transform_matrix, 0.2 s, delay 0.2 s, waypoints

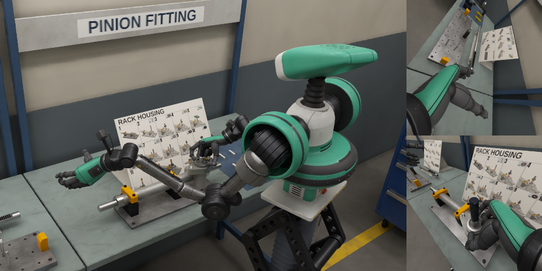R 366 77 144, -10 60 -79, 99 16 0, 31, tips 17 17 107, 16 79 110, 6 45 63, -10 43 56, -22 42 51. L 564 510 248, 94 -16 -30, -2 -90 44, 96, tips 15 12 123, 21 -106 124, 4 -106 125, -13 -107 122, -28 -104 102. Base. Camera -492 1260 1091, 51 -71 -49, -78 -62 8
right matrix: -0.127 0.987 -0.102 0.366 0.780 0.163 0.605 0.077 0.613 -0.003 -0.790 0.144; gripper: 0.031; thumb: 0.017 0.017 0.107; index: 0.016 0.079 0.110; middle: 0.006 0.045 0.063; ring: -0.010 0.043 0.056; little: -0.022 0.042 0.051
left matrix: 0.338 -0.015 0.941 0.564 0.409 -0.898 -0.162 0.510 0.847 0.440 -0.297 0.248; gripper: 0.096; thumb: 0.015 0.012 0.123; index: 0.021 -0.106 0.124; middle: 0.004 -0.106 0.125; ring: -0.013 -0.107 0.122; little: -0.028 -0.104 0.102
base: 0.000 0.000 0.000

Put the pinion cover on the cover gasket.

right matrix: -0.126 0.987 -0.104 0.367 0.780 0.163 0.605 0.073 0.613 -0.005 -0.790 0.148; gripper: 0.032; index: 0.016 0.080 0.110; middle: 0.006 0.044 0.069; ring: -0.010 0.042 0.061; little: -0.021 0.040 0.055
left matrix: 0.342 -0.022 0.940 0.564 0.405 -0.899 -0.168 0.510 0.848 0.438 -0.298 0.248
